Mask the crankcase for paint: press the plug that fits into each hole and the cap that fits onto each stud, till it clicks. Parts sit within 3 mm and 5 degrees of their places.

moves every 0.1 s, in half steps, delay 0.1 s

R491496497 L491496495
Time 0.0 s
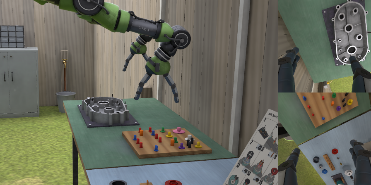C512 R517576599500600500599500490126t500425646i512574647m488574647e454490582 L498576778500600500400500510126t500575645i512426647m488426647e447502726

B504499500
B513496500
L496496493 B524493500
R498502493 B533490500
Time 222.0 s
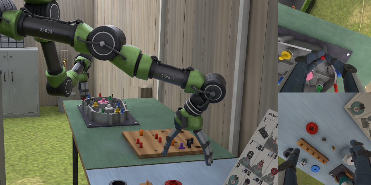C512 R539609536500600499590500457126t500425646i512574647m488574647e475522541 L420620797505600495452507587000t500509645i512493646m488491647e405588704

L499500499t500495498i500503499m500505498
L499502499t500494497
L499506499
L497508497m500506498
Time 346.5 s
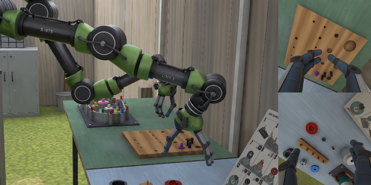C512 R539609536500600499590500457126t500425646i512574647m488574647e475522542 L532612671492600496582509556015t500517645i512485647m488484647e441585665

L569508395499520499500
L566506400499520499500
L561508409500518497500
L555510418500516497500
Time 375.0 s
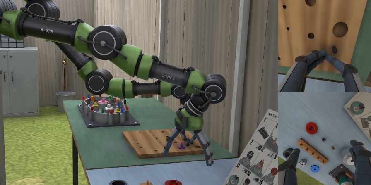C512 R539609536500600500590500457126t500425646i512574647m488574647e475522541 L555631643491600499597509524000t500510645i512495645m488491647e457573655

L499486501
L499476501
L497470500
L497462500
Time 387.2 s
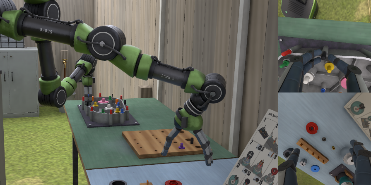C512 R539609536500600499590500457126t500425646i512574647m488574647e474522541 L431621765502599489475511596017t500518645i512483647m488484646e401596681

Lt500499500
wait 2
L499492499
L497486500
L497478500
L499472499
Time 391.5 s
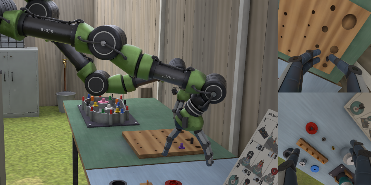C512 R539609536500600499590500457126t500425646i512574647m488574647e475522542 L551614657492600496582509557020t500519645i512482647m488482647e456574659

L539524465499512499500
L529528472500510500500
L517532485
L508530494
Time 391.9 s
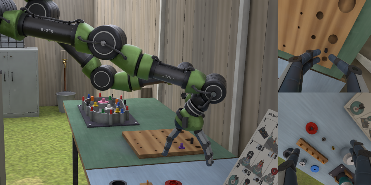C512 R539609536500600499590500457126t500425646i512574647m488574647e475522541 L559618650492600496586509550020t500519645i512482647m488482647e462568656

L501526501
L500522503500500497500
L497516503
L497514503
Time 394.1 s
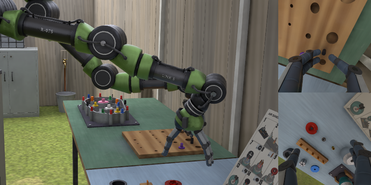C512 R539609536500600500590500457126t500425646i512574647m488574647e475522541 L560626650492600497587508549020t500519645i512482647m488482647e463567656

L496518502
L496518502
L496516502
L496514502
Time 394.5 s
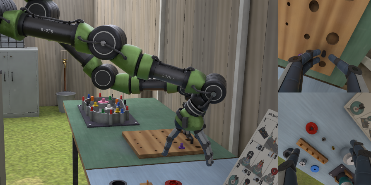C512 R539609536500600500590500457126t500425646i512574647m488574647e475522541 L560629650492600497587508549020t500519645i512482647m488482647e463567656

L496512502
L499508501
L499504501
hold
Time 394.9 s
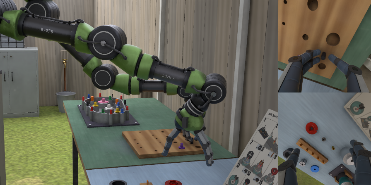C512 R539609536500600500590500457126t500425646i512574647m488574647e475522541 L560631650492600497587508549020t500519645i512482647m488482647e463567656

hold
hold
hold
Lt500495500i500505500m500505500
hold
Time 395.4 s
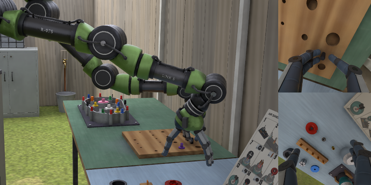C512 R539609536500600500590500457126t500425646i512574647m488574647e475522541 L560632650492600497587508549020t500519645i512482647m488482647e463567656

Li500505500m500505500
Lt500495500i500505500m500505500
Lt500495500i500505500m500505500
Li500505500m500505500
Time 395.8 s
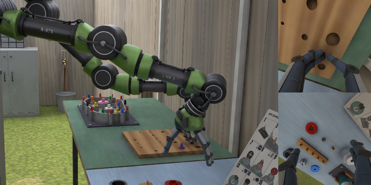C512 R539609536500600500590500457126t500425646i512574647m488574647e475522541 L560632650492600497587508549008t500513645i512488647m488487647e463567656

Lt500495500i500505500m500505500
Lt500501500i500503500m500501500
Lt500497499i500502499m500503499
Lt500497498i500502498
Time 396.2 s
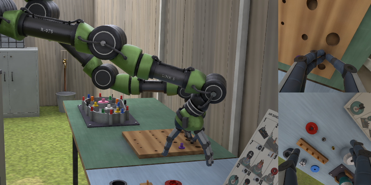C512 R539609536500600500590500457126t500425646i512574647m488574647e475522541 L560632650492600497587508549003t500511646i512491647m488490647e463567656

Lt500494498i500503499m500503499
Li500503499
Lt500496499m500503499
hold
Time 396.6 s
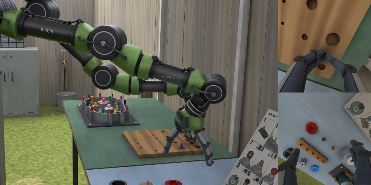C512 R539609536500600500590500457126t500425646i512574647m488574647e475522541 L560632650492600497587508549002t500509645i512491647m488490647e463567656

hold
L497492500
L497486500
L496478502
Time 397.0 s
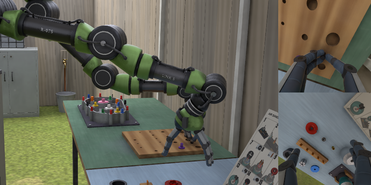C512 R539609536500600500590500457126t500425646i512574647m488574647e475522541 L560631650492600497587508549002t500509645i512491647m488490647e463567656

L497470503
L497462503
L497454503
L493444507500498500500
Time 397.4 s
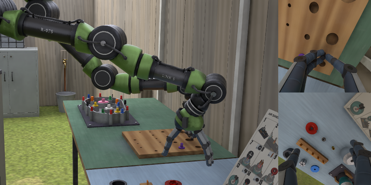C512 R539609536500600500590500457126t500425646i512574647m488574647e475522541 L560627651493600497587508549002t500509645i512491647m488491647e463567656

L489436514500496500500
L478434535500490500500
L469436553500484500500
L457444575499478501500
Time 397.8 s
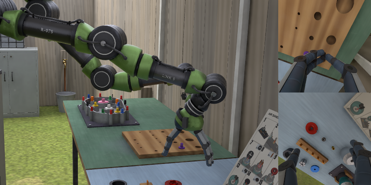C512 R539609536500600500590500457126t500425646i512574647m488574647e475522541 L559617654493600497585508552002t500509645i512491647m488491647e462568657

L449454589500472503500
L438464604500468503500
L431472611501466501500
L431478614500464500500
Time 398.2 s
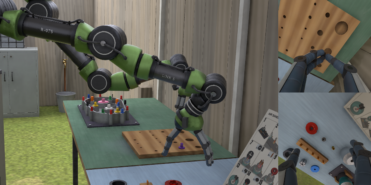C512 R539609536500600500590500457126t500425646i512574647m488574647e475522541 L550610668493600495576508565002t500509645i512491647m488491647e458573662

L434480614501464501500
L434486614501464501500
L431490614501464501500
L430496613501464501500
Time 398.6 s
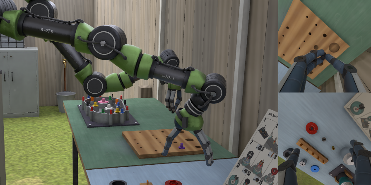C512 R539609536500600500590500457126t500425646i512574647m488574647e475522541 L540607687494600494561508579002t500509645i512491647m488491647e451578669

L429498614501464501500
L429498614501464501500
L431496617500464500500
L433496618500464500500
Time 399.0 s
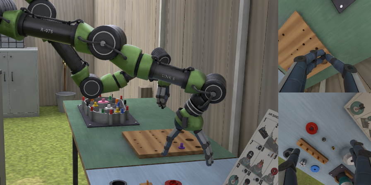C512 R539609536500600500590500457126t500425646i512574647m488574647e475522541 L529607705495600493544508589002t500509645i512491647m488491647e445582676

L432498620501464501500
L432498620501464501500
L429496617501462501500
L427494615500462500500
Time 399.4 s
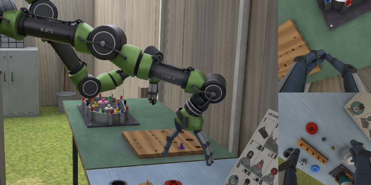C512 R539609536500600499590500457126t500425646i512574647m488574647e475522541 L518606725497600492525508597002t500509645i512491647m488491647e441583683

L427494613501464501500
L427496613501464501500
L427498613501464501500
L430498615501464501500
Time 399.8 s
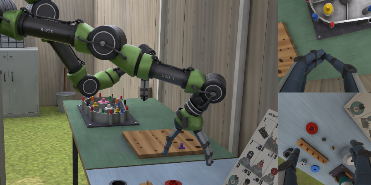C512 R539609536500600499590500457126t500425646i512574647m488574647e475522541 L506606744498600492504508600002t500509645i512491647m488491647e438583690

L432496620501464501500
L433498621503464500500
L432502622501464499500
L430504618501464499500
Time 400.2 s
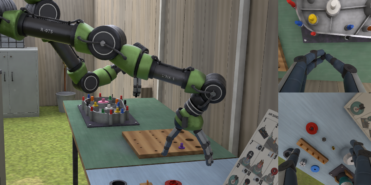C512 R539609536500600499590500457126t500425646i512574647m488574647e475522541 L496606763499600492484508598002t500509645i512491647m488491647e436581699

L427504615500464500500
L428502611501464501500m500504498
L430500610501462501500
L430500610503462500500
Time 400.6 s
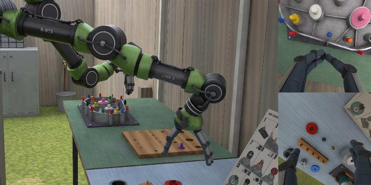C512 R539609536500600499590500457126t500425646i512574647m488574647e475522541 L485607782501600491464508593002t500509645i512491647m488491647e435577709

L428500611503464500500
L430498610503466500500
L434496605501468501500
L441496595501470501500
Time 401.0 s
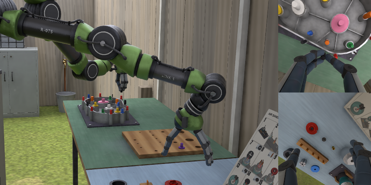C512 R539609536500600499590500457126t500425646i512574647m488574647e475522541 L474608801503600492446508584001t500509645i512491647m488491646e433570720

L447498585503472500500
L454502572503476500500
L458504562501480499500
L465506552500484500500
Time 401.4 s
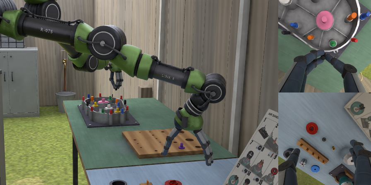C512 R539609536500600499590500457126t500425646i512574647m488574647e475522541 L465608815503600493434507574001t500509645i512491647m488491646e432561730

L469506545500486500500
L477508536501488501500
L484510529503490500500
L489514514
